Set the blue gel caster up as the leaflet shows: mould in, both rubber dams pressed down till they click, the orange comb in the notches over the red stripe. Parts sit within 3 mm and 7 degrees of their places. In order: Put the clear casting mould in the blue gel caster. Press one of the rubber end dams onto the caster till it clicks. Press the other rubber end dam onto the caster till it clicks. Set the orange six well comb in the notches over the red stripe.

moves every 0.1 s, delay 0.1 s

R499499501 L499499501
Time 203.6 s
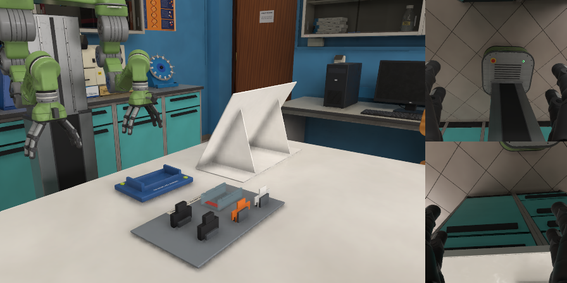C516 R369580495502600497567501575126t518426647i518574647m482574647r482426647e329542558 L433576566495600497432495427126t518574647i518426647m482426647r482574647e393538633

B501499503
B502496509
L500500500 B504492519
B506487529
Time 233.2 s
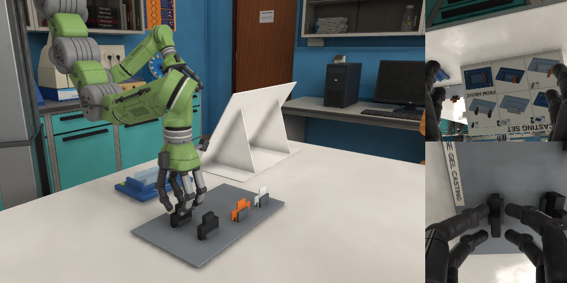C516 R475588423498600498577501436014t518487647i518517646m482517646r482483646e425535471 L470543590542583464577488562126t518574647i518426647m482426647r482574647e385533601

Rt500505500i500496500m500496500r500504500
Rt500505500i500496500m500496500r500504500
Rt500501500i500496500m500496500r500504500
Ri500501500m500501500r500504500
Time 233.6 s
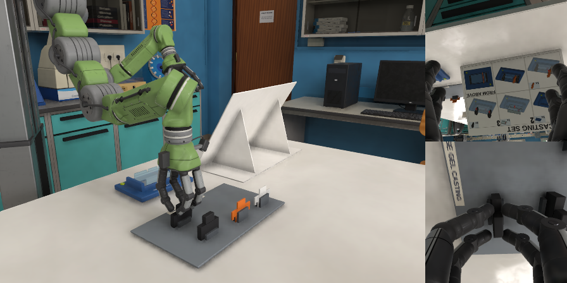C516 R475588423498600498577501436006t518491647i518513647m482514647r482487646e425535471 L470543590542583464577488562126t518574647i518426647m482426647r482574647e385533601

Rt500500499i500501500m500501500r500505500
Rr500505500
Rr500505500
Rt500510496i500486494m500486494r500512494
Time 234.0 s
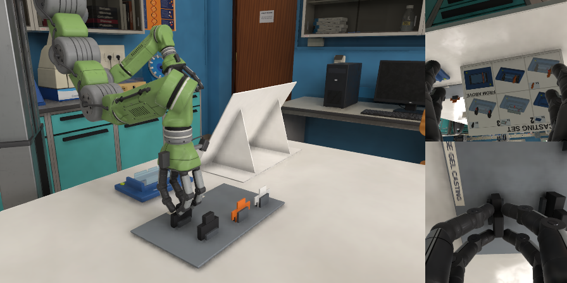C516 R475588423498600498577501436007t518491647i518514647m482515647r482491647e425535471 L470543590542583464577488562126t518574647i518426647m482426647r482574647e385533601

Rt500519491i500473487m500473487r500524486
Rt500524485i500464478m500464478r500533476
R498498502t499521487i500467480m500467480r500532478
R497498503t499521487i500468480r500533478
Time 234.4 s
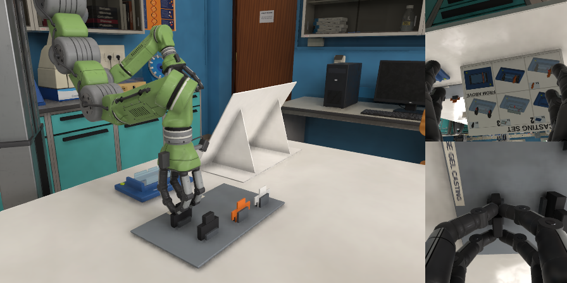C516 R474589423497600498577501436000t520496645i518509645m482509645r482493646e425535471 L470543590542583464577488562126t518574647i518426647m482426647r482574647e385533601

R497497503
R498495502m500469480
R499494502
R499495502
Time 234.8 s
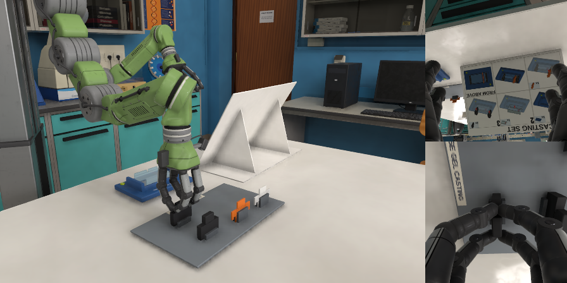C516 R474588424498600498577500436000t520496645i518509645m482509645r482493646e425535472 L470543590542583464577488562126t518574647i518426647m482426647r482574647e385533601

hold
hold
hold
R498489502500499500500
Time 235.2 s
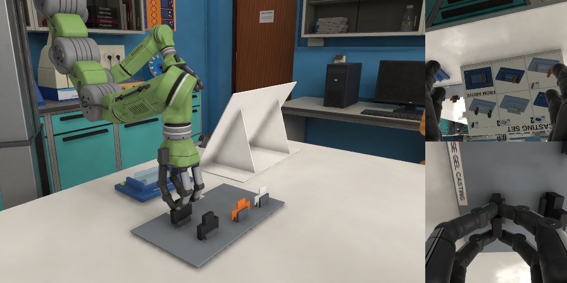C516 R474587424498600498577500436000t520496645i518509645m482509645r482493646e425535472 L470543590542583464577488562126t518574647i518426647m482426647r482574647e385533601

R496479504500497500500
R492478509500492500500m500475485
R488483513500487501500
R487487515501484501500
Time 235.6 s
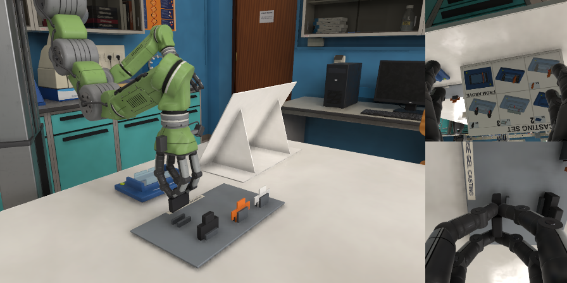C516 R472580426498600497582500442000t520496645i518509645m482504643r482494646e424534472 L470543590542583464577488562126t518574647i518426647m482426647r482574647e385533601

R488490514501483500500
R489495513500483500500
R489498513500483501500
R488499514500482501500
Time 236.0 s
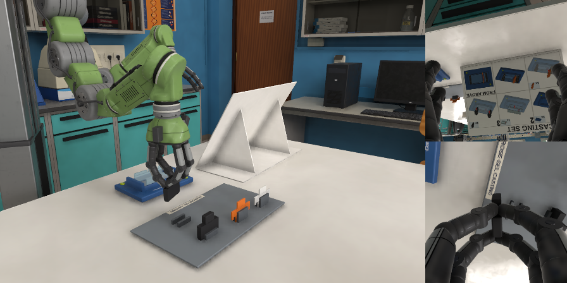C516 R466577430499600497593500464000t520496645i518509645m482504643r482494646e420535477 L470543590542583464577488562126t518574647i518426647m482426647r482574647e385533601

R488499515501482500500
R488499515501483500500
R488499514500483500500
R489499514500483500500
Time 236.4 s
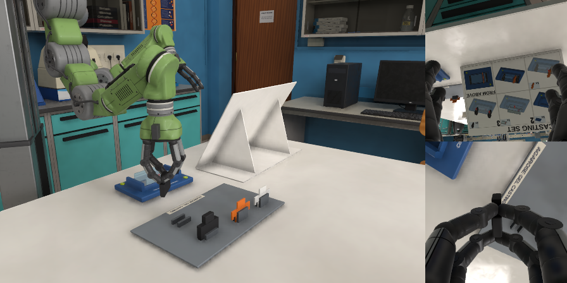C516 R461577434499600497600500493000t520496645i518509645m482504643r482494646e414536483 L470543590542583464577488562126t518574647i518426647m482426647r482574647e385533601

R489498513500483500500
R489499513500482501500
R489499514500482501500
R489499515500483500500
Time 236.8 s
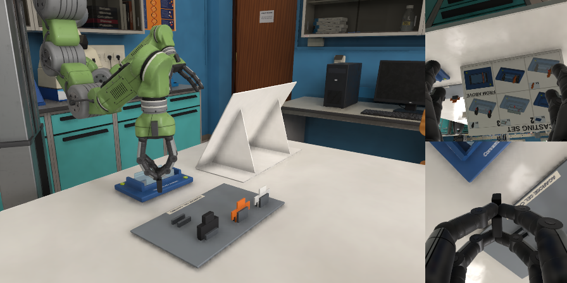C516 R457576437500600496599501516000t520496645i518509645m482504643r482494646e411536486 L470543590542583464577488562126t518574647i518426647m482426647r482574647e385533601

R488499515500483500500
R487500516500483500500t499522487m500476486
R486501517501483500500
R486501519501483500500t499520487m500474483
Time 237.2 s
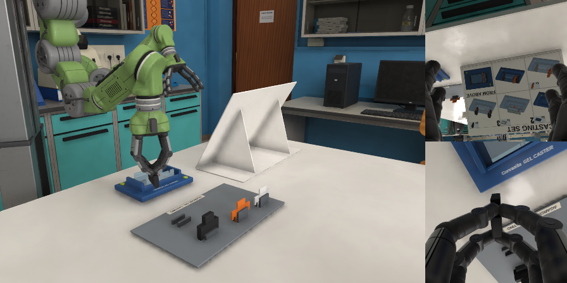C516 R453577442501600496591501541000t520498644i518508645m482504643r482494645e405536492 L470543590542583464577488562126t518574647i518426647m482426647r482574647e385533601

R487500519500483500500t499519488r500532478
R487500518500483500500
R486500518500483501500
R485500519500486501500
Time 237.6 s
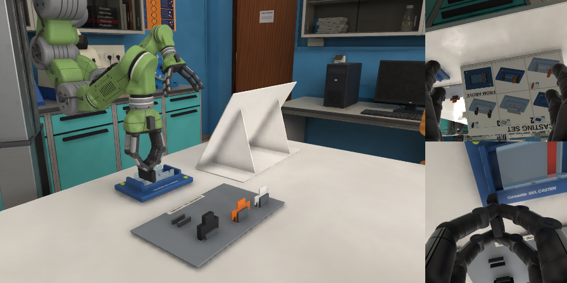C516 R449577448502600497578501563000t520498644i518508645m482504643r482494645e398536498 L470543590542583464577488562126t518574647i518426647m482426647r482574647e385533601

R484501520500490500500
R483502520500493500500
R484502519500495500500
R489501512
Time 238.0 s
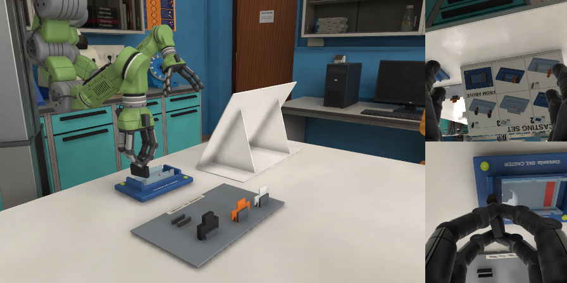C516 R443577457502600496568501574000t520498644i518508645m482504643r482494645e388536506 L470543590542583464577488562126t518574647i518426647m482426647r482574647e385533601

Re493483504
Re498483501
R500500499501500501500
Re497484502
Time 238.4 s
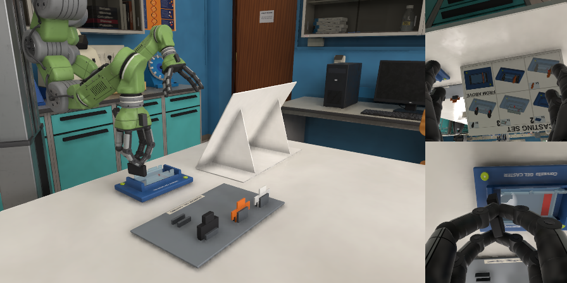C516 R442578458502600497567501574000t520498644i518508645m482504643r482494645e387536506 L470543590542583464577488562126t518574647i518426647m482426647r482574647e386533601

hold
Re495485504
Re495485504
hold
hold
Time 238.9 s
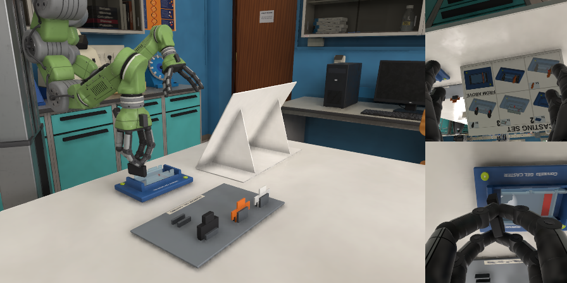C516 R442578458501600497567501574000t520498644i518508645m482504643r482494645e388536506 L470543590542583464577488562126t518574647i518426647m482426647r482574647e385533601

R499500500499503500500
R500501500499507500500
R500502500499509500500
R500502500499509500500e499500501
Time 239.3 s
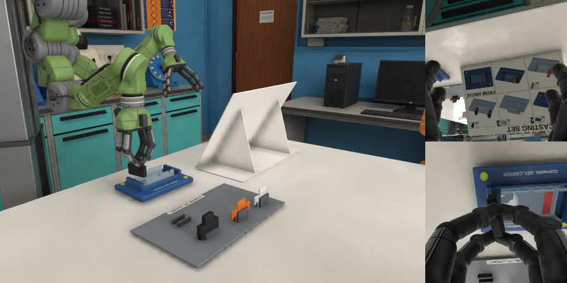C516 R442578458501600496571502571000t520498644i518508645m482504643r482494645e388536506 L470543590542583464577488562126t518574647i518426647m482426647r482574647e386533601

R500501500499509500500
R500501501500508500500
hold
hold
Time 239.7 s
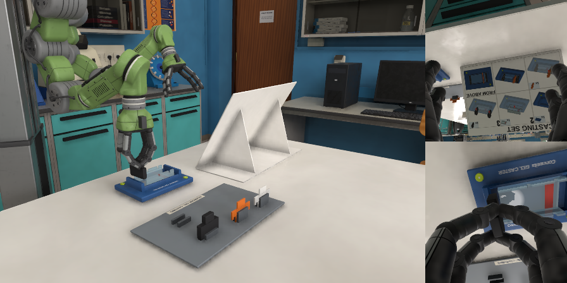C516 R442579458500600495579503561000t520498644i518508645m482504643r482494645e388537506 L470543590542583464577488562126t518574647i518426647m482426647r482574647e385532601

hold
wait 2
R499500499
hold
R499500500
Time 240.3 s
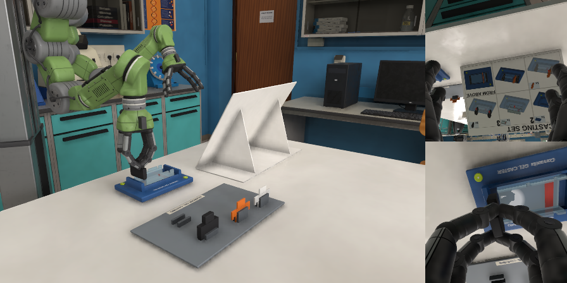C516 R442579458500600495580503560000t520498644i518508645m482504643r482494645e388537506 L470543590542583464577488562126t518574647i518426647m482426647r482574647e385532601

Re498497501 Le500501500
hold
R498499501500501500500
R498501501
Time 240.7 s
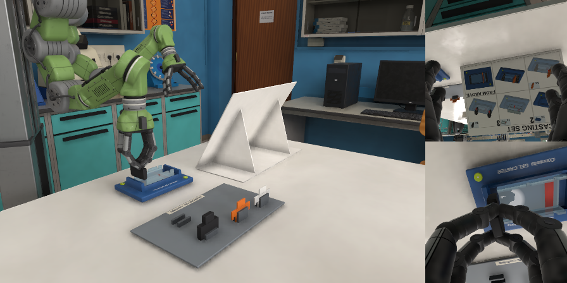C516 R442579458500600495580503560000t520498644i518508645m482504643r482494645e388536506 L470543590542583464577488562126t518574647i518426647m482426647r482574647e385532601

R498502501
R498503500
R498503499
R498503500
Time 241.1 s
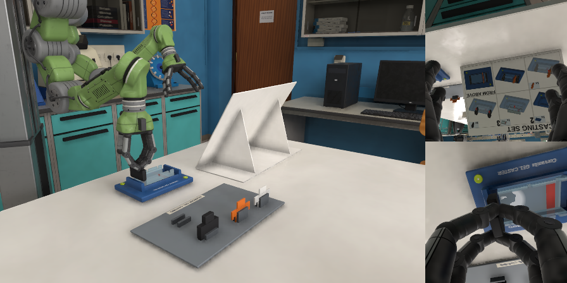C516 R441581458500600495580503560000t520498644i518508645m482504643r482494645e387537506 L470543590542583464577488562126t518574647i518426647m482426647r482574647e385532601

R499503500
R499503500
R499503500
R499503501
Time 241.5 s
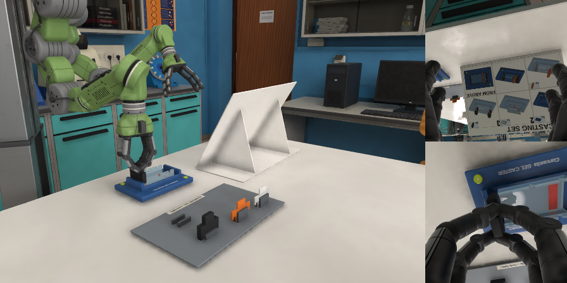C516 R441582458500600495580503559000t520498644i518508645m482504643r482494645e387537506 L470543590542583464577488562126t518574647i518426647m482426647r482574647e385532601

R499502502
R499501501
hold
hold
R499501500
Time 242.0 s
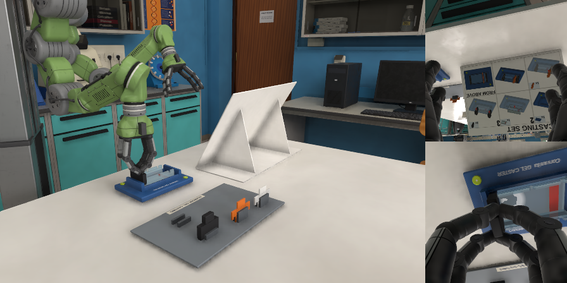C516 R441583459500600495580503559000t520498644i518508645m482504643r482494645e387538507 L470543590542583464577488562126t518574647i518426647m482426647r482574647e385532601

R499502500
R499503500
R499502499
R499502499
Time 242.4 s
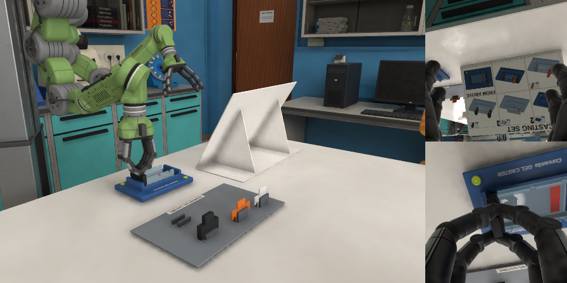C516 R441584459500600495580503560000t520498644i518508645m482504643r482494645e387538507 L470543590542583464577488562126t518574647i518426647m482426647r482574647e385532601

R499503500
R499503501
R499503501
R499503500
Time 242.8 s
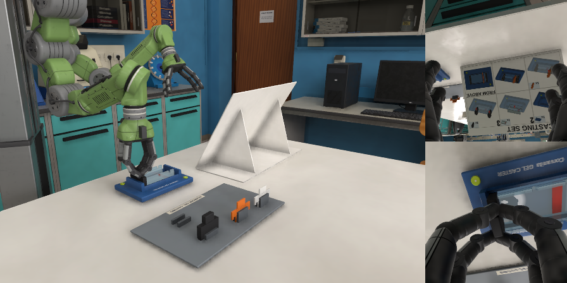C516 R441586459500600495580503559000t520498644i518508645m482504643r482494645e387539507 L470543590542583464577488562126t518574647i518426647m482426647r482574647e385532601

R499503499
R498503499
R498504499t498519488
R499505499
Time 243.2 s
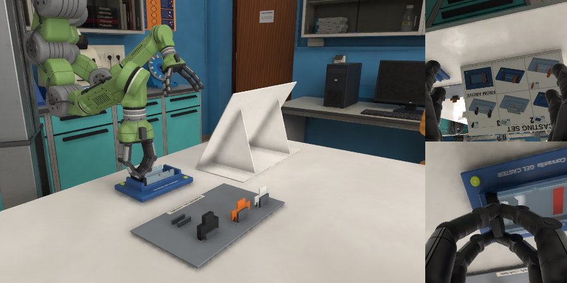C516 R441586459500600495580503559000t520498644i518508645m482504643r482495645e387539507 L469543590542583464577488562126t518574647i518426647m482426647r482574647e385532601

R499506499
R499508500
R499509500
hold
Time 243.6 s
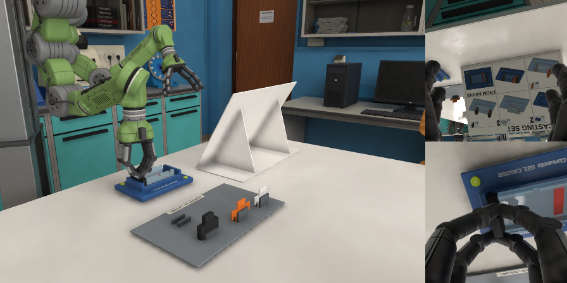C516 R441586459500600495580503560000t520499643i518508645m482504643r482495645e387539507 L469543590542583464577488562126t518574647i518426647m482426647r482574647e385532601

hold
R499510499
R499511499
R499513499
R499514499
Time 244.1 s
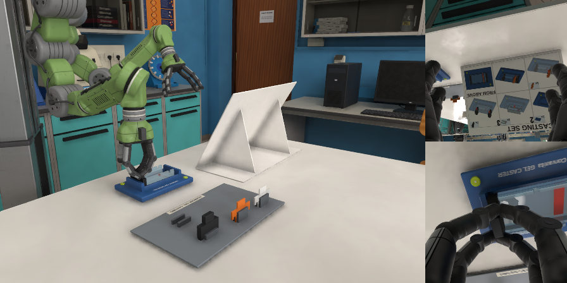C516 R441586459500600495580503560000t520499643i518508645m482504643r482495645e387539506 L469543590542583464577488562126t518574647i518426647m482426647r482574647e385532601

R499515499
R500516499
hold
hold
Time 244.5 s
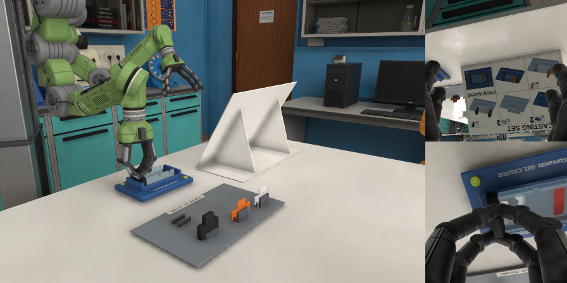C516 R441587458501600495580503560000t520499643i518508644m482504643r482495645e387540506 L469543591542583464577488562126t518574647i518426647m482426647r482574647e385532601

hold
R500514499
R500512499
R500511499
R500509498
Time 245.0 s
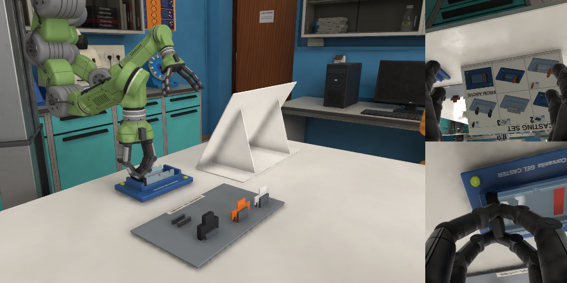C516 R441587459500600495580503560000t520499643i518508644m482504643r482495645e387540506 L469543590542583464577488562126t518574647i518426647m482426647r482574647e385532601

R500507499
R500505499
R500503499
R500500499
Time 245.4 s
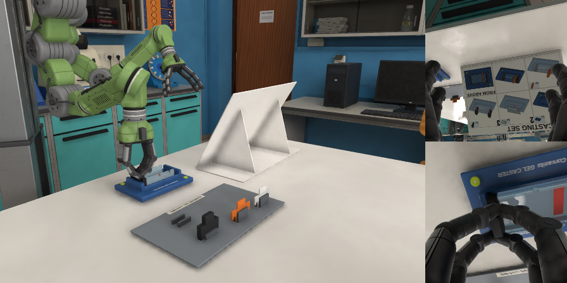C516 R441586459500600495580503559000t520498643i518508644m482504643r482495645e387539506 L469543590542583464577488562126t518574647i518426647m482426647r482574647e385532601

R499499499t498495503i500504502m500504503r500498501
R499497499t498498503m500502503
Rm500501503
Rm500499502
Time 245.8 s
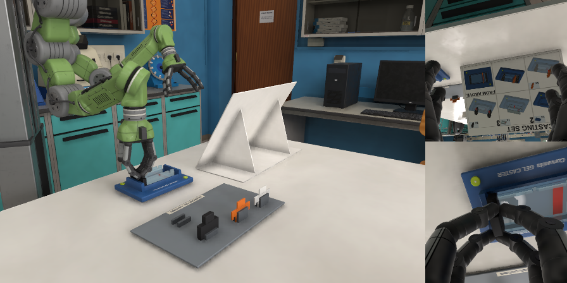C516 R441586459500600495580503559000t520497646i518511646m482506645r482492647e387539507 L470543590542583464577488562126t518574647i518426647m482426647r482574647e385532601

Rt499505497i500490496m500493496r500511495
Rt499515492i500476488m500479488r500525487
Rt498523485i500466479m500468478r500535477
R499497500i500466479m500468478r500535477
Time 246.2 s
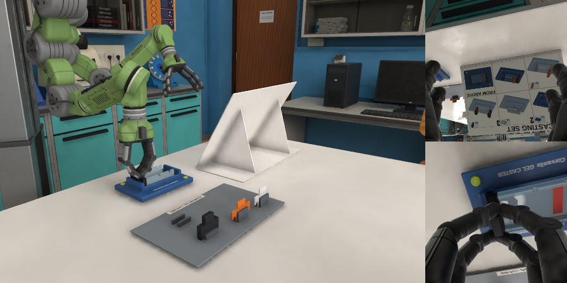C516 R441586458500600495580503559000t520498645i518509645m482505645r482494646e387539507 L470543590542583464577488562126t518574647i518426647m482426647r482574647e385532601

R499496500i500467479
R499496500
hold
hold
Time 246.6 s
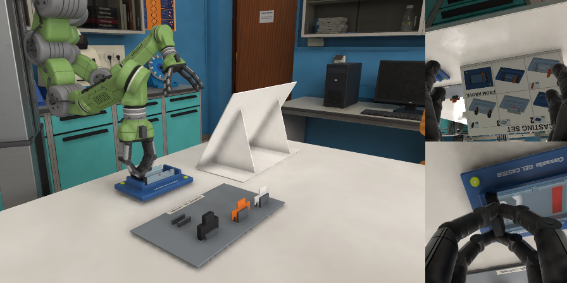C516 R442585458500600495580503559000t520499645i518509645m482504645r482495646e387539507 L470543590542583464577488562126t518574647i518426647m482426647r482574647e385532601

hold
R498500501
R498501501
R499502501
R499502501
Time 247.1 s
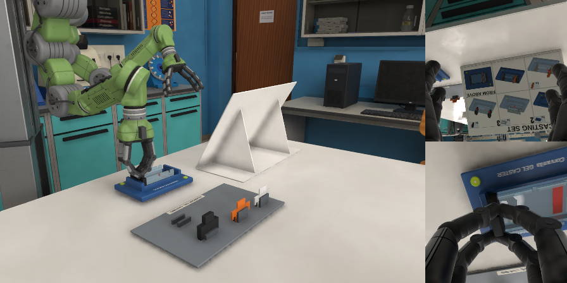C516 R441586458500600495580503559000t520499645i518509645m482504645r482494646e387539507 L470543590542583464577488562126t518574647i518426647m482426647r482574647e385532601

hold
hold
hold
Rt498518488i500471482m500473482r500530480
Rt499502496i500488493m500491493r500511492
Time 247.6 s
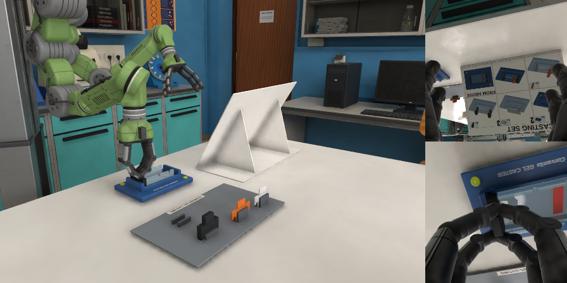C516 R441586458500600495580503559000t520499645i518509645m482504645r482494646e387539507 L469543590542583464577488562126t518574647i518426647m482426647r482574647e385532601

Rt499484500i500509500m500513500r500489499
R499501501t499478502i500517502m500521502r500481501
Rt499476503i500518503m500525503r500481502
Rt499481502m500521503
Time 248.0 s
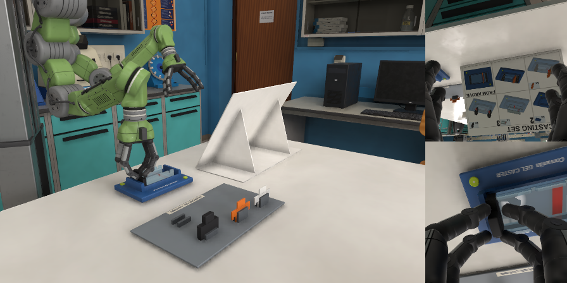C516 R441586459500600495580503559021t519482646i518518646m482516645r482482646e387539507 L470543590542583464577488562126t518574647i518426647m482426647r482574647e385532601

Rt499495500i500504500m500510501r500495500
Rt500501500m500505501r500499500
Rt500504500m500502501
hold
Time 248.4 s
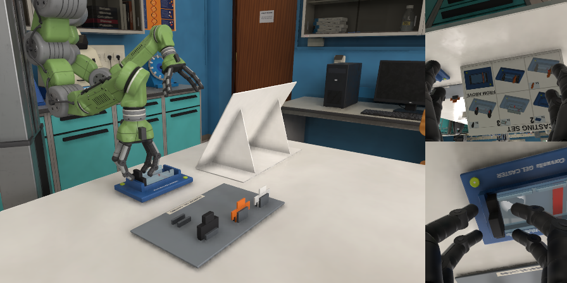C516 R441586459500600495580503559037t518473647i518525647m482528646r482474646e387539507 L469543590542583464577488562126t518574647i518426647m482426647r482574647e385532601

Rm500501501
hold
Rm500501501
R499497500
R499490500m500500501
R499484500m500499500
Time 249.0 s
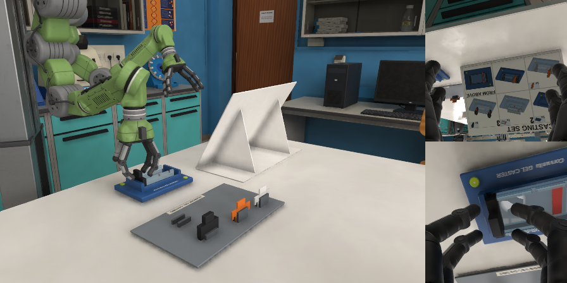C516 R441586459500600495580503559035t519474646i518525646m482528647r482474646e387539507 L470543590542583464577488562126t518574647i518426647m482426647r482574647e385532601

R499482500m500498499
R499485500
hold
Rm500499500
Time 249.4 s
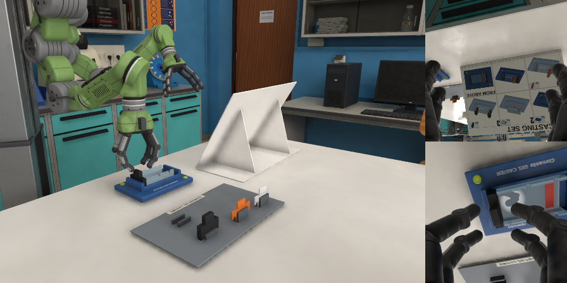C516 R441579459500600495580503559035t519474646i518525646m482526646r482474646e387536506 L470543590542583464577488562126t518574647i518426647m482426647r482574647e385532601

hold
hold
R505498492501505499500
R511497484501509499500
R515497481501510499500
